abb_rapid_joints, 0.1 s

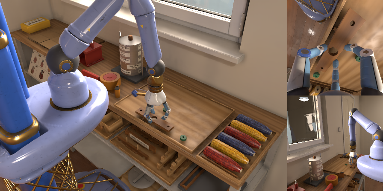R joints 23 42 -12 130 43 12 -74, 340 -190 780, 0 0 -100, 100 -1 0, 52, tips 0 -32 147, 30 19 147, -29 19 147. Torso joints 555. Base. Camera -382 -800 1591, 59 55 -59, 68 -74 -2
MoveAbsJ [22.8,41.9,-12.5,129.6,42.8,12.3,-74.0], vmax, fine, tool0;
g_MoveTo 51.7;
Set_thumb [0.0,-31.7,147.4];
Set_index [29.6,18.8,146.8];
Set_middle [-29.3,18.8,147.2];
Set_torso [555.3];
Set_base [0.0,0.0,0.0];

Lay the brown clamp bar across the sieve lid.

MoveAbsJ [15.7,36.7,-19.0,130.9,39.6,17.8,-69.0], vmax, fine, tool0;
g_MoveTo 36.8;
Set_thumb [0.0,-14.1,141.0];
Set_index [22.9,7.0,143.5];
Set_middle [-22.7,8.1,144.3];
